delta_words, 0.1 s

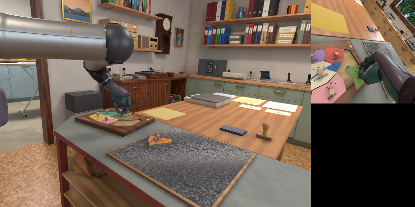R -148 244 834, 1 100 -1, 100 -1 2, 6, tips 16 37 124, 24 57 125, 6 58 125, -10 42 56, -22 42 51. Camera 330, 1 24 97, 100 -5 0

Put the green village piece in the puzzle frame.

R left 9 down 19 away 15 cw 1 close 6t500508497i499497499m500495498r500500501l500500500
